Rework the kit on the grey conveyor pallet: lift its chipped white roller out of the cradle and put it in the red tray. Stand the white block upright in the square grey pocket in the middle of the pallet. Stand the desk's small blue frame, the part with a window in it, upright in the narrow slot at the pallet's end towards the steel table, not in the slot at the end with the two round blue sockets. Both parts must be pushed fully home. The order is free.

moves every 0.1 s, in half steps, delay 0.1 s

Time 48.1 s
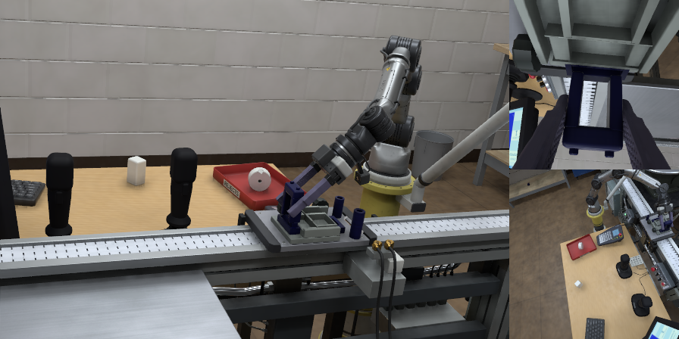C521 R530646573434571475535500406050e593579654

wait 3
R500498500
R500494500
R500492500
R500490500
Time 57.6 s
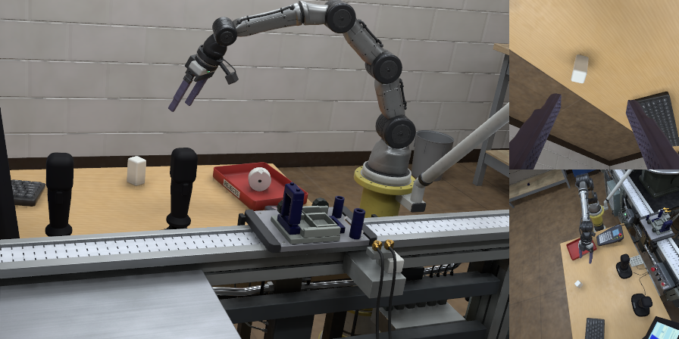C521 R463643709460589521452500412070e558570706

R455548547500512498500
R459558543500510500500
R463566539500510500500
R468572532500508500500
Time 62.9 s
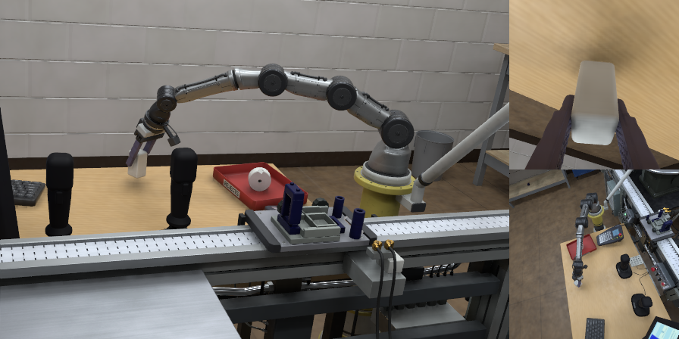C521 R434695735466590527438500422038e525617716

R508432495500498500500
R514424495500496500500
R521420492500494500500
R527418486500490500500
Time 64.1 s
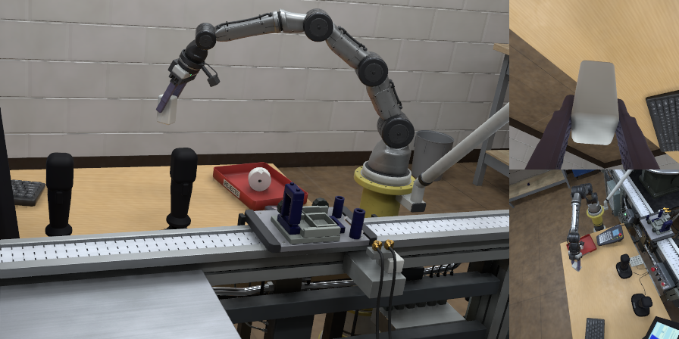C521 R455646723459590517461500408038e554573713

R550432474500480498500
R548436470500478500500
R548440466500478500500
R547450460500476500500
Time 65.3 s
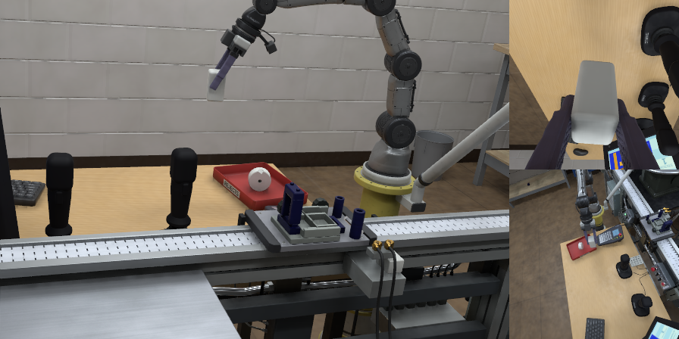C521 R487621689457590491523501403038e586556708

R549492424500464500500
R547494426500464500500
R547494428500464500500
R549494428500464498500
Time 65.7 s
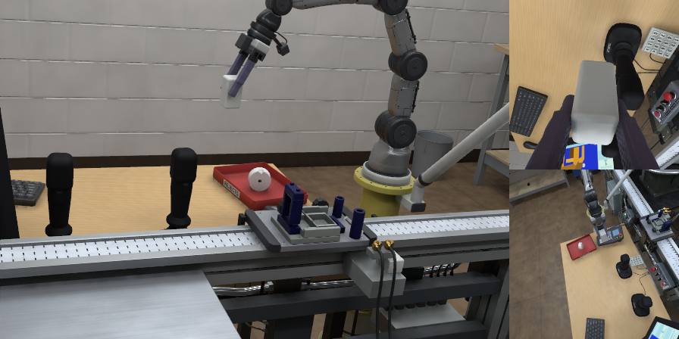C521 R498619672461590479548501412038e592554707

R551494426500462498500
R549492426498464500500
R549492428498464500500
R549494426500464500500
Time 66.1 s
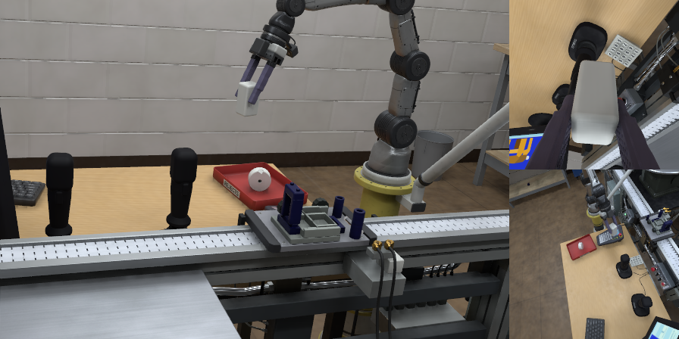C521 R508618656468590470570501429038e594554705

R549494424500464500500
R549496426500464500500
R549496428500464498500
R547498428500464498500
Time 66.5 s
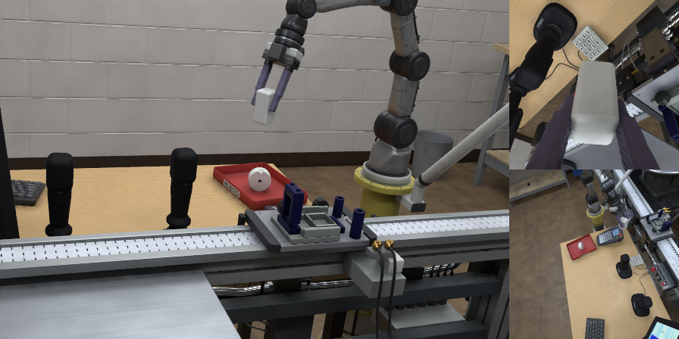C521 R519617640478590463587501451038e594554702

R547498426498464500500
R545500426498464500500
R543500427500464500500
R543502429500464500500
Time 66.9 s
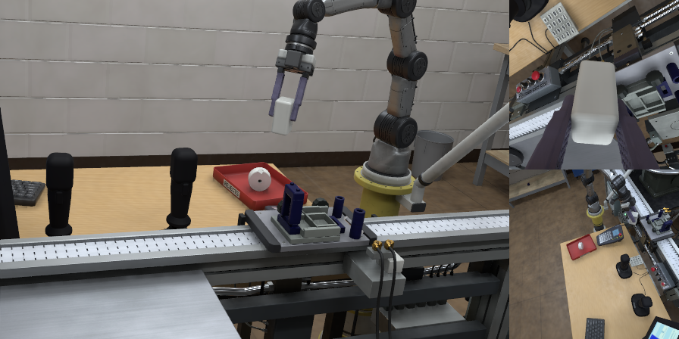C521 R529617624489590458597501476038e592556696

R541502433498464500500
R541502433498464498500
R541502431500464498500
R541506429500464500500
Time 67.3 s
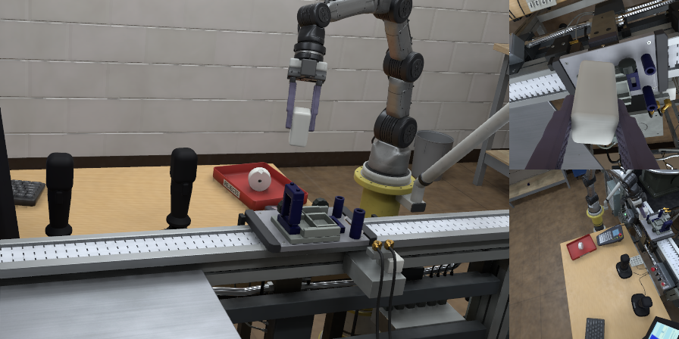C521 R538618609501590457600500503038e588559688

R541508427500464500500
R537510427500466500500
R533514429498472500500
R531526434498482500500
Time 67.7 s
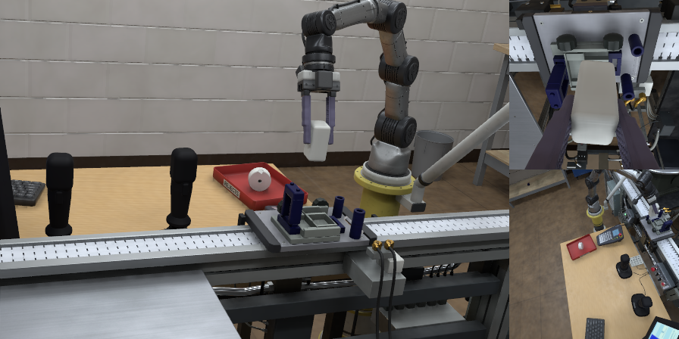C521 R547620593512590459596500529038e583564676

R529538438500490500500
R522548450500494500500
R513550463
R506550477
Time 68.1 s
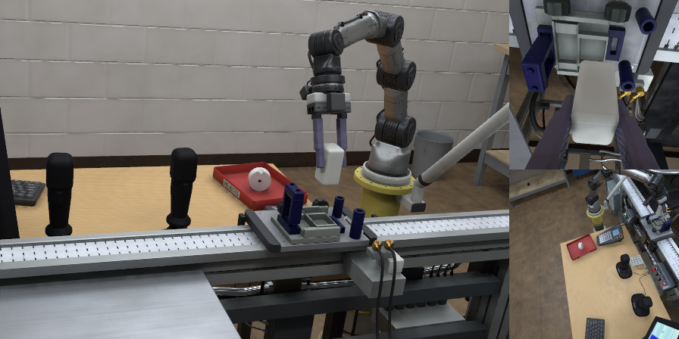C521 R553629581515590460593500536038e582570667

R503548488
R502544496
R500536500
R500526500
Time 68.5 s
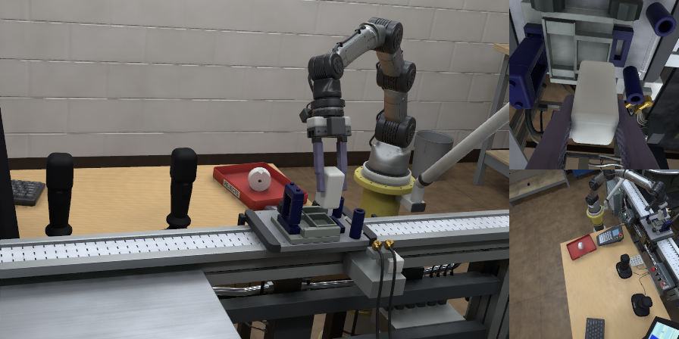C521 R553638578515590459593500536038e582572665

R498518498
hold
R500502500
hold
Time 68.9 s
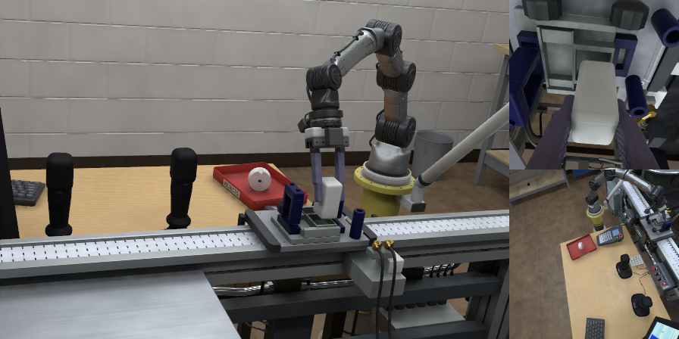C521 R553643578515590460593500536038e582573665

hold
R498500500
R496502498
R496504498
R496504498
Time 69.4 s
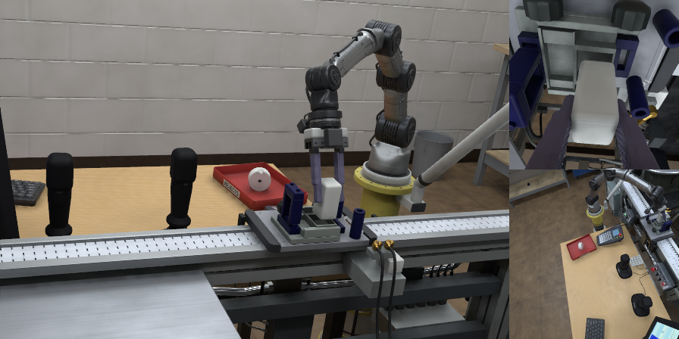C521 R553643578515590460593500536038e581573664

R498504498
R498504500
R500502500
hold
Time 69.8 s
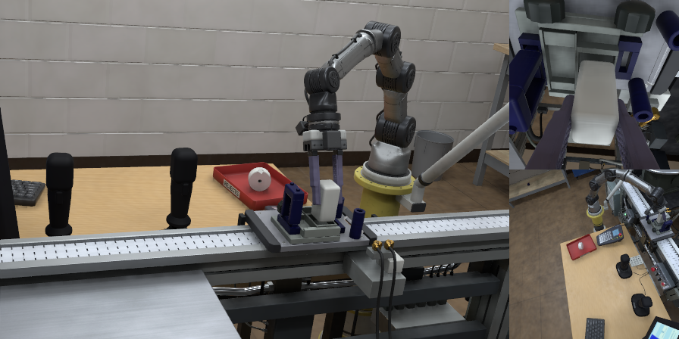C521 R552644578515590459593501536038e581574664

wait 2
R498500502
R496500502
R496500502
R498500502
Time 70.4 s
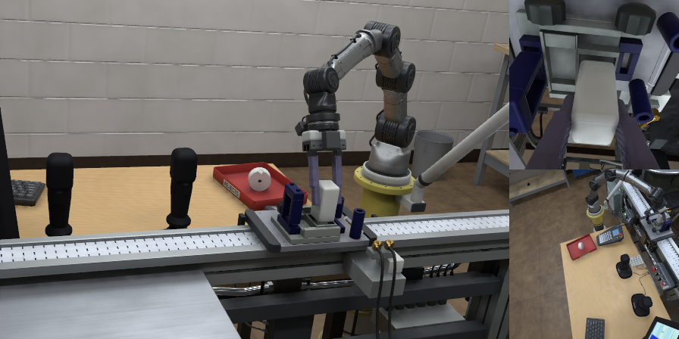C521 R552644578515590459593501536038e581574664

R500502502
R500502500
R500504500
R500504500
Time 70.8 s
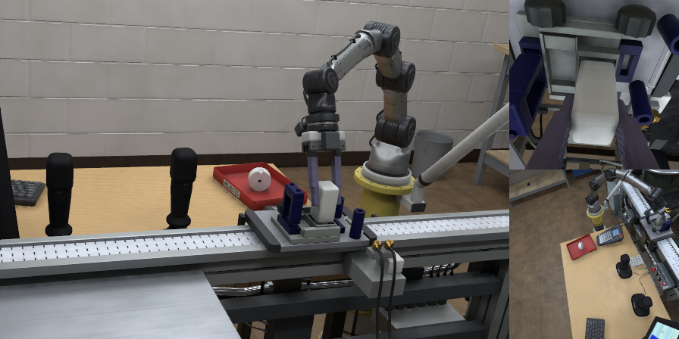C521 R552645578515590459593501536038e581574664

R500504500
R500502498
R500504498
hold
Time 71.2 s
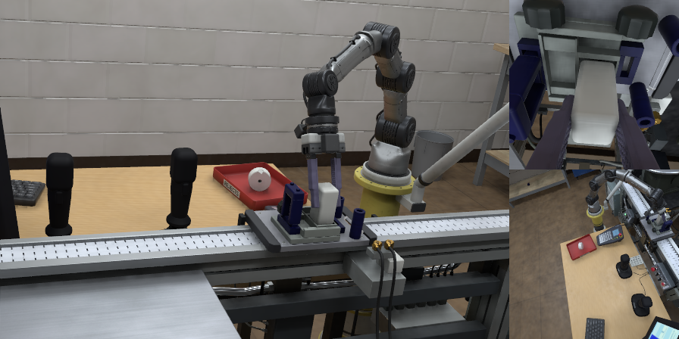C521 R552646578515590460593500536038e580574664

R500504500
R498504502
R498504502
R500502500
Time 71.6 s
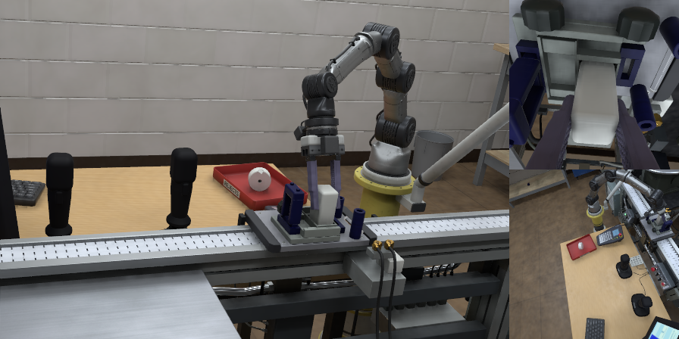C521 R552647578515590459593500536038e580574664

R500502500
R500502500
R500504500
R500504500
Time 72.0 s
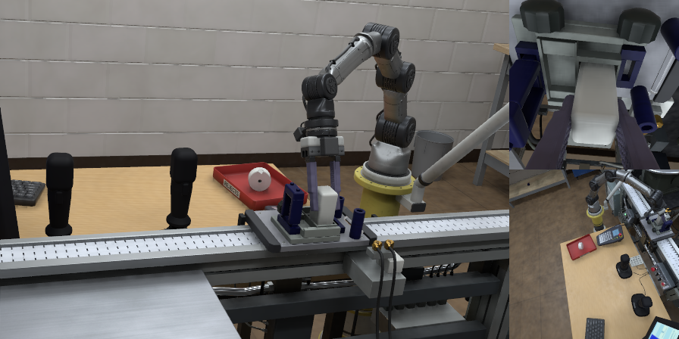C521 R552648578515590459593501536038e580575663

R500504500
R500504502
R500504502
R500508502
